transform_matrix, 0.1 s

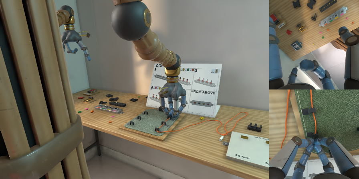R 517 -299 30, 0 0 -100, 92 40 1, 5, tips 0 -13 177, 13 0 177, 0 12 177, -12 0 176. L 578 341 344, 0 0 -100, 0 -100 0, 195, tips 0 110 179, 144 0 159, 0 -110 179, 26 0 114. Base. Camera -325 -431 419, 89 36 -27, 36 -93 -8
right matrix: -0.402 0.916 0.004 0.517 0.916 0.402 0.004 -0.299 0.002 0.005 -1.000 0.030; gripper: 0.005; thumb: 0.000 -0.013 0.177; index: 0.013 0.000 0.177; middle: 0.000 0.012 0.177; ring: -0.012 0.000 0.176
left matrix: 1.000 0.000 -0.002 0.578 0.000 -1.000 -0.001 0.341 -0.002 0.001 -1.000 0.344; gripper: 0.195; thumb: 0.000 0.110 0.179; index: 0.144 0.000 0.159; middle: 0.000 -0.110 0.179; ring: 0.026 0.000 0.114
base: 0.000 0.000 0.000

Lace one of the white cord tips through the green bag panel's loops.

right matrix: -0.402 0.916 0.004 0.518 0.916 0.402 0.004 -0.299 0.002 0.006 -1.000 0.030; gripper: 0.000; thumb: 0.000 -0.011 0.176; index: 0.009 0.000 0.175; middle: 0.000 0.008 0.175; ring: -0.009 0.000 0.175
left matrix: 1.000 0.000 -0.001 0.578 0.000 -1.000 -0.001 0.341 -0.001 0.001 -1.000 0.344; index: 0.146 0.000 0.158
